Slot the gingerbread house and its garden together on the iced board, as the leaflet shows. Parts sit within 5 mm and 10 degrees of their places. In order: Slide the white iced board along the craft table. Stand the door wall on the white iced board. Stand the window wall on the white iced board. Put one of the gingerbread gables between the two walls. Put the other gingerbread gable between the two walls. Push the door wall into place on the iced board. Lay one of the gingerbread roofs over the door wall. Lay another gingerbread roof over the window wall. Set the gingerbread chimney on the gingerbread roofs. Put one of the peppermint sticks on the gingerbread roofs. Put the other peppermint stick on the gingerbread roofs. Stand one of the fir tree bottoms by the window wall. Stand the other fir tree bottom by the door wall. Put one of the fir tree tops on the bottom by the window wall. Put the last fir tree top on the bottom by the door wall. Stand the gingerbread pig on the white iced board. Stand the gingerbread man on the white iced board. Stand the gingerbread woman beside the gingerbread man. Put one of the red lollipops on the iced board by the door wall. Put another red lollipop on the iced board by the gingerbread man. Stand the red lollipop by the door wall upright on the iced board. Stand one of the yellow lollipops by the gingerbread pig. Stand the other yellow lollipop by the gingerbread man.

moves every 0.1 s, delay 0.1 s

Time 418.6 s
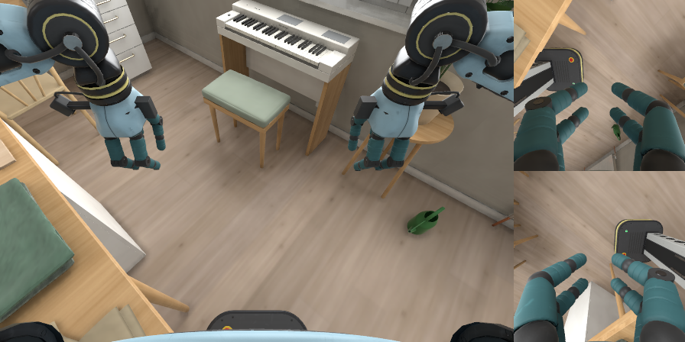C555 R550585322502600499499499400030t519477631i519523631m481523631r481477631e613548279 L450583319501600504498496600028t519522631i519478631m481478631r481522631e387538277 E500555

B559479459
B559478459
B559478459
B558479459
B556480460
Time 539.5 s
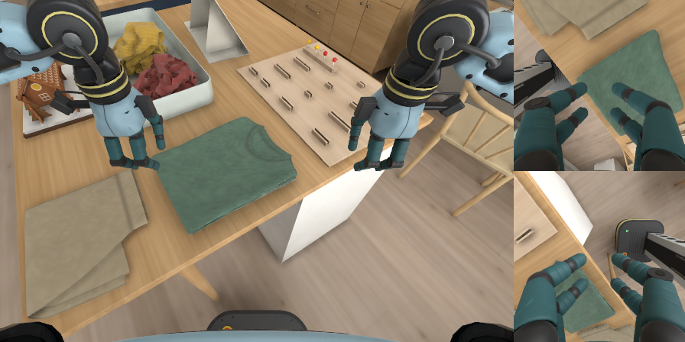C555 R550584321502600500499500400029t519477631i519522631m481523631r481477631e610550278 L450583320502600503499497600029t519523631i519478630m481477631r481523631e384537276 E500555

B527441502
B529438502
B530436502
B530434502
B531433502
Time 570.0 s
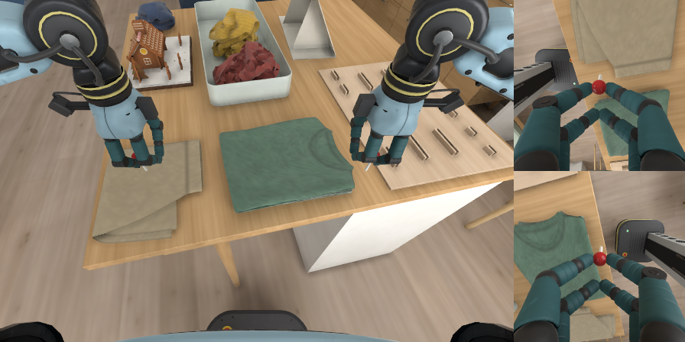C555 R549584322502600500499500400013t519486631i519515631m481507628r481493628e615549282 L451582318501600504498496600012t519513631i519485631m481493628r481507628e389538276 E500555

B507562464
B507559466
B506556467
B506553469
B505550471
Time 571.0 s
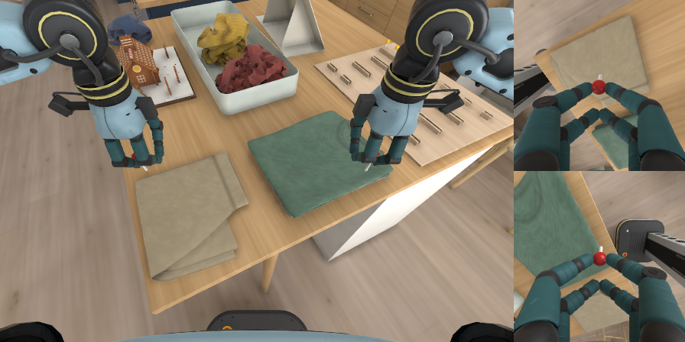C555 R549584322502600500499500400013t519486631i519515631m481507628r481493628e614549281 L452582318501600504498496600012t519513631i519485631m481493628r481507628e388538276 E500555

B503528484
B502523486
B501519489
B501515492
B501511494
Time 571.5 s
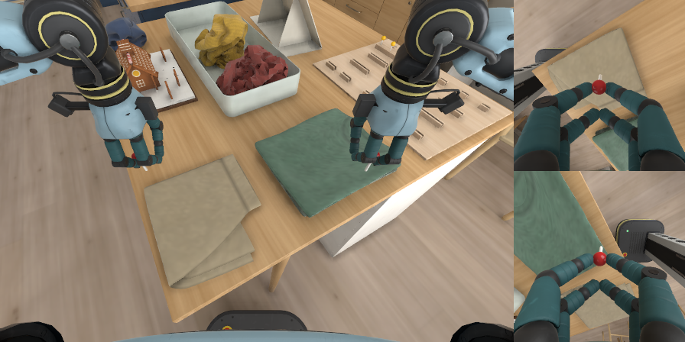C555 R549584322502600500499500400013t519486631i519515631m481507628r481493628e613549280 L451582318501600504498496600012t519513631i519485631m481493628r481507628e388538277 E500555

B501506496
hold
B501503498
B501507496
B502511494
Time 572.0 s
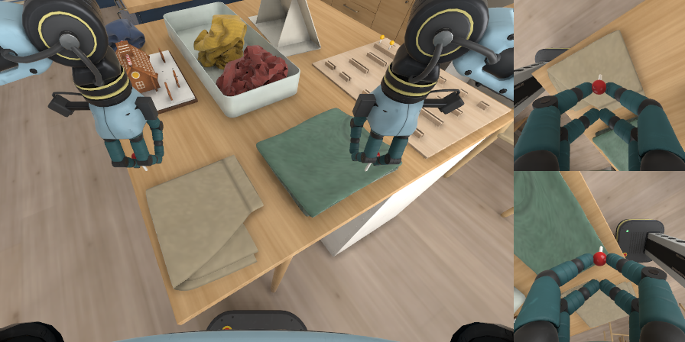C555 R549584322502600500499500400013t519486631i519515631m481507628r481493628e611549280 L451582318501600504498496600012t519513631i519485631m481493628r481507628e386538277 E500555

B503515492
B504519489
B505524487
B507527485
B508531482
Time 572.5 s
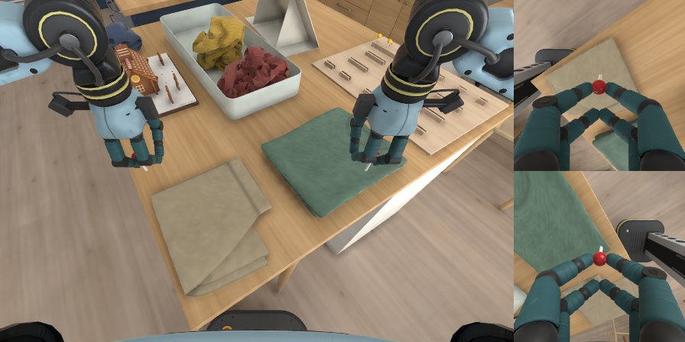C555 R549584322502600500499500400013t519486631i519515631m481507628r481493628e613549281 L451582318501600504498496600012t519513631i519485631m481493628r481507628e387538276 E500555

B508535480
B508539478
Rt500505499i500488496r500502500 B510542476
B511545474
B511548473
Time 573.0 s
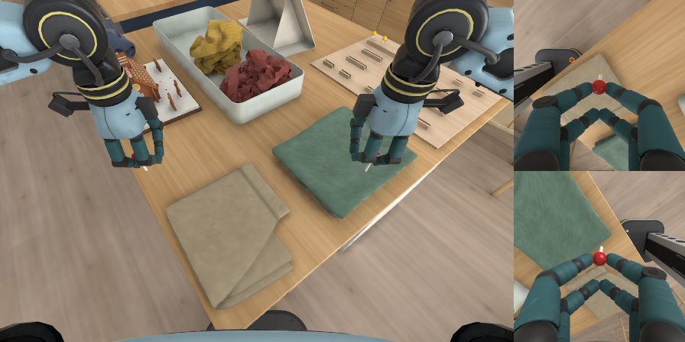C555 R549584322502600500499500400013t519486631i519515631m481507628r481493628e613549281 L451582318501600504498496600012t519513631i519485631m481493628r481507628e388538276 E500555

B512551471
Rt500508497i500491496 B513554469
B514557468
B515559466
B515562465
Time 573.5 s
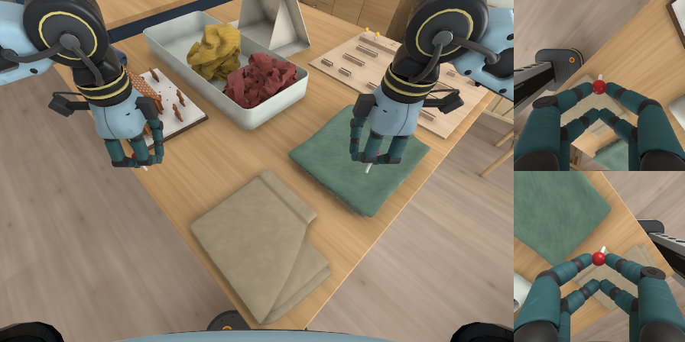C555 R549584322502600500499500400013t519485631i519514630m481507628r481493629e614549281 L451582318501600504498496600012t519513631i519485631m481493628r481507628e389538275 E500555

B515564464
B516566463
B517567461
B517569461
B517570460
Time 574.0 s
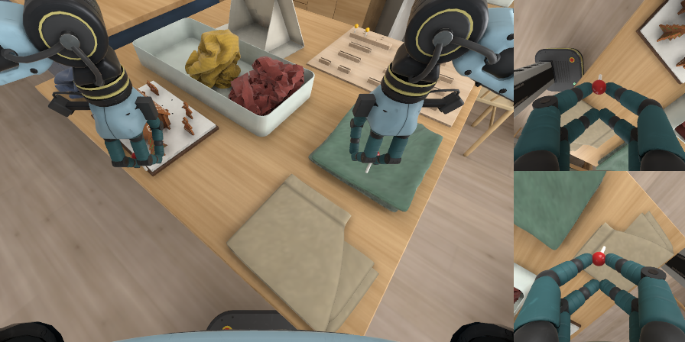C555 R549584322502600500499500400013t519485631i519514630m481507628r481493629e615549282 L451582318501600504498496600012t519513631i519485631m481493628r481507628e389538275 E500555

B518571459
B518572459
B518572459
B518572459
B519573459
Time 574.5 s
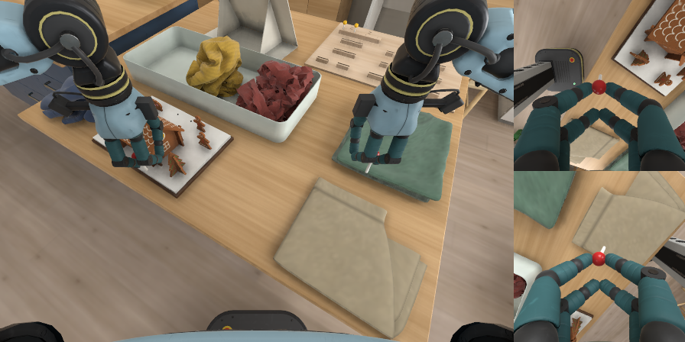C555 R549584322502600500499500400013t519485631i519514630m481507628r481493629e615549281 L451582318501600504498496600012t519513631i519485631m481493628r481507628e390538275 E500555

B519573458
B518572458
B518571459
B518571460
B517570461
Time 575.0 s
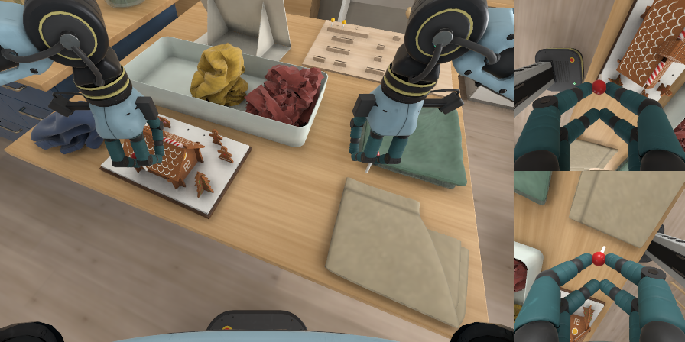C555 R549584322502600500499500400013t519485631i519514630m481507628r481493629e615549281 L451582318501600504498496600012t519513631i519485631m481493628r481507628e390538275 E500555

B516568461
B516567462
B516565463
B516563464
Ri500492497 B515561465
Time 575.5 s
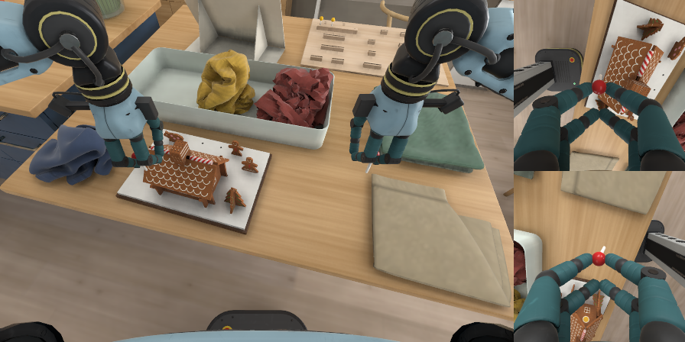C555 R549584322502600500499500400013t519485631i519514630m481507628r481493629e615549281 L451582318501600504498496600012t519513631i519485631m481493628r481507628e389538275 E500555

B514559467
B514556468
B513553470
B512550471
B511547473
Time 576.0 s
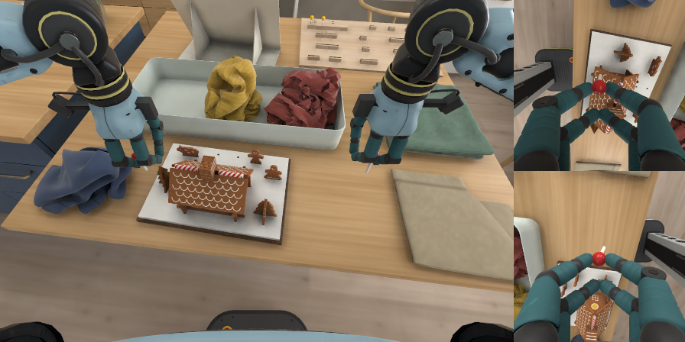C555 R549584322502600500499500400013t519485631i519514630m481507628r481493629e614549281 L451582318501600504498496600012t519513631i519485631m481493628r481507628e389538275 E500555

B510544475
B509541477
B509537479
B508533481
B507530483
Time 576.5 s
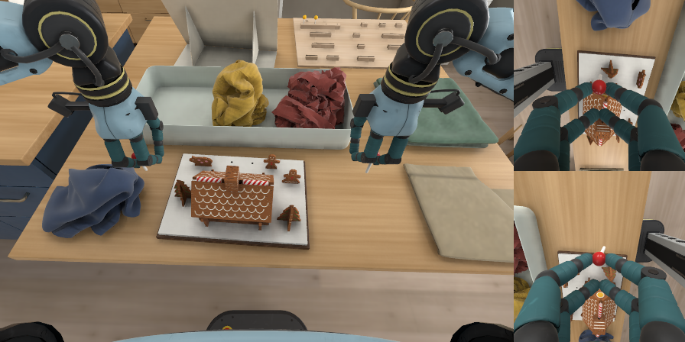C555 R549584322502600500499500400013t519485631i519514630m481507628r481493629e614549281 L452582318501600504498496600012t519513631i519485631m481493628r481507628e388538276 E500555

B506526485
B505522488
B504518490
B503514492
B502509494
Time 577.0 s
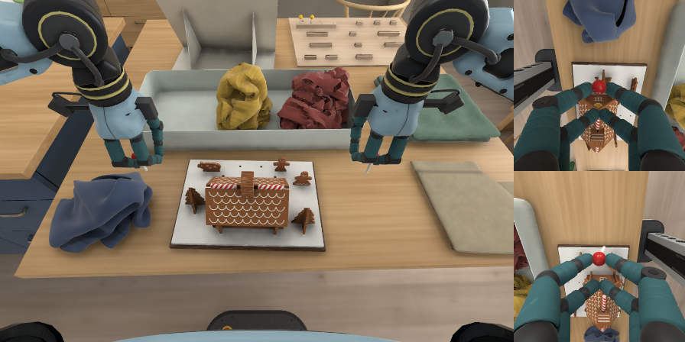C555 R549584322502600500499500400013t519485631i519514630m481507628r481493629e613549280 L451582318501600504498496600012t519513631i519485631m481493628r481507628e387538277 E500555

B501505497
hold
hold
hold
hold
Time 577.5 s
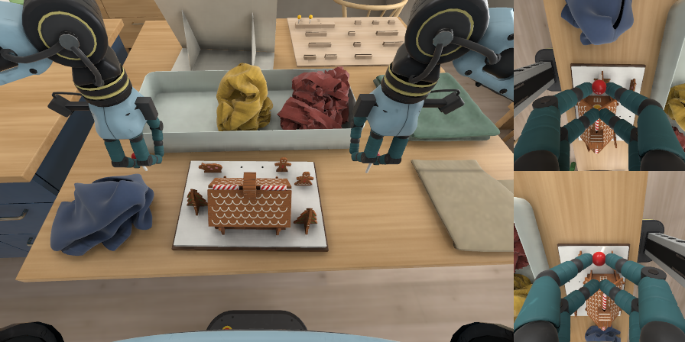C555 R549584322502600500499500400013t519485631i519514630m481507628r481493629e612549280 L451582318501600504498496600012t519513631i519485631m481493628r481507628e386538277 E500555

hold
L516512510500483499500
L532524521499467499500
L545535530498454499500
L550538533499450499500
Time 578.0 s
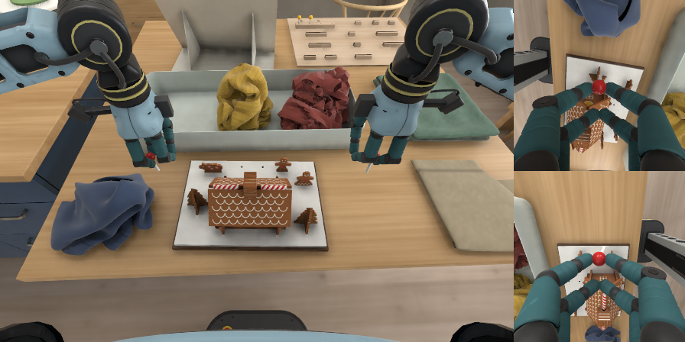C555 R549584322502600500499500400013t519485631i519514630m481507628r481493629e612549281 L458586322501600503476497597012t519513631i519485631m481493628r481507628e390538282 E500555

L550538533499449498500
L549537531500449498500
L548536530500449498500e547510529
L546536530500450498500
L540537527500459498500
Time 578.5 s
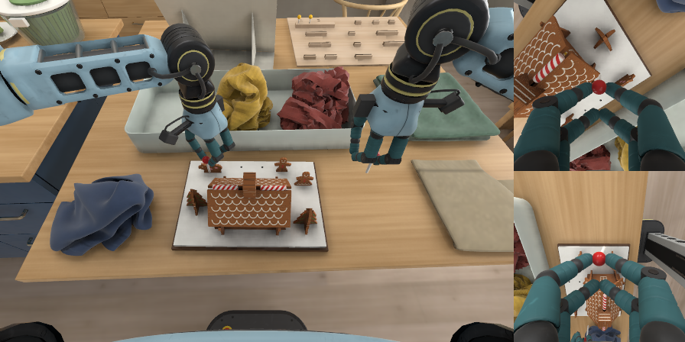C555 R549584322502600500499500400013t519485631i519514630m481507628r481493629e612549280 L478602336500600500417500556011t519513631i519485631m481493628r481507628e408542297 E500555

L532539522501471498500
L523541516501484499500
L516540510
L509529506
L504516502502499499500
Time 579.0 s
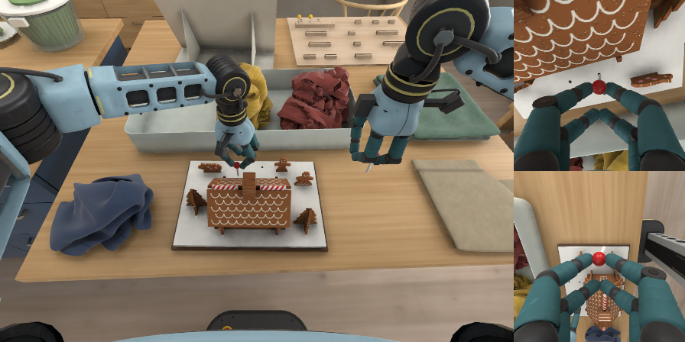C555 R549583321502600500499500400013t519485631i519514630m481507628r481493629e612549280 L489619344501600500403501526011t519513631i519486631m481493628r481507628e423549303 E500555

hold
hold
hold
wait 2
L499499499
L498499499
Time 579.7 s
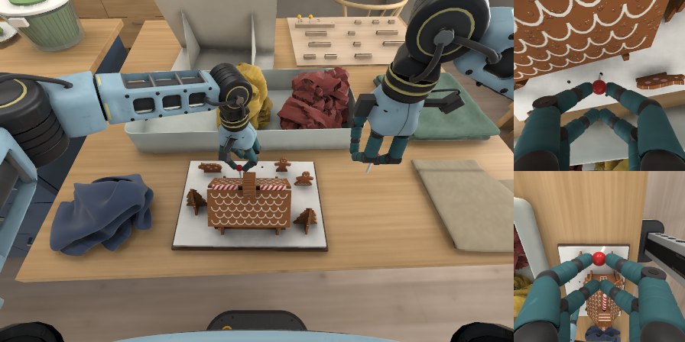C555 R549583322502600500499500400013t519485631i519514630m481507628r481493629e612549280 L490621345502600501403501525011t519513631i519486631m481493628r481507628e425551303 E500555

hold
Rt500508497i500493498
hold
hold
L499502498500500502500
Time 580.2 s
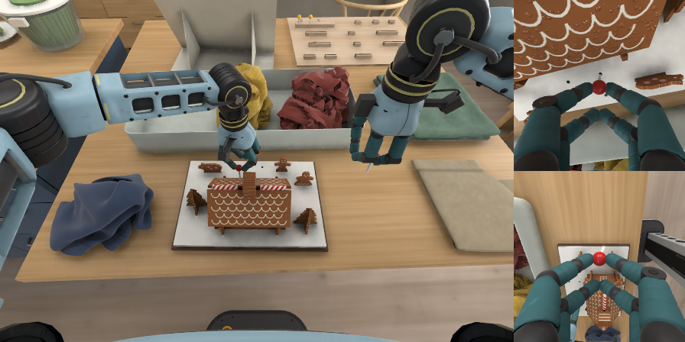C555 R549583322502600500499500400013t519486631i519515631m481507628r481493629e612549280 L489621345502600501403501525011t519513631i519486631m481493628r481507628e424551303 E500555

L499504497500500503500
Ri500491497 L499504498
L500504498
L500503499
L499504499
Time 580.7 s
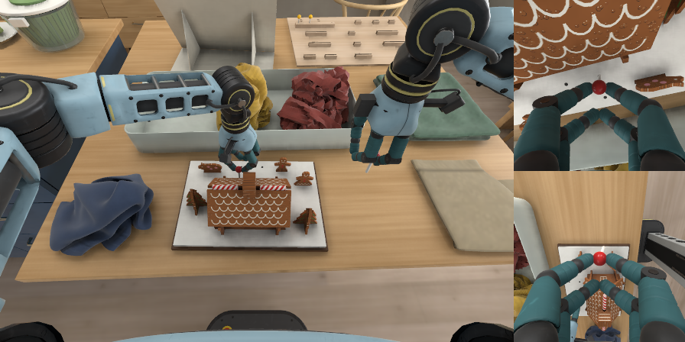C555 R549583322502600500499500400013t519486631i519515631m481507628r481493629e612549280 L489623345499600501403499525011t519513631i519486631m481493628r481507628e426551304 E500555

L498503500
L498502500
L500501499
L501501498
L501502498
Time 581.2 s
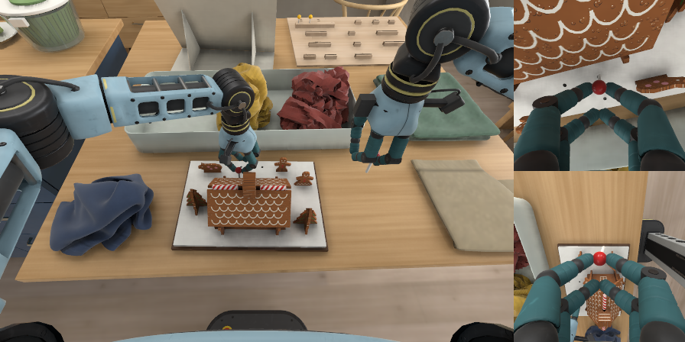C555 R549583322502600500499500400013t519486631i519515631m481507628r481493629e612549280 L489624345499600501403499525011t519513631i519486630m481493628r481507628e426552304 E500555

L499502498
L498504499
L498504500t500496499i500505499m500503499
Lt500504502i500494504m500494503r500505503
hold
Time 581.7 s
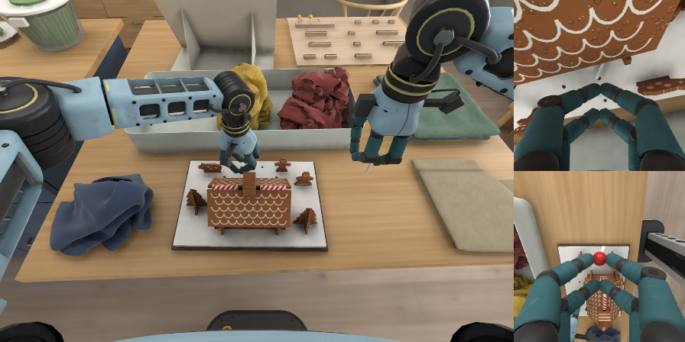C555 R549583322502600500499500400013t519486631i519515631m481507628r481493629e612549280 L489625345499600501403499525000t519508629i519494628m481493628r481507628e426553304 E500555

hold
hold
L499501497501495501500t500502500i500497500m500497500r500503500
L498503495501491501500t500504500i500496500m500496500r500504500
L497504493501488502500r500504500
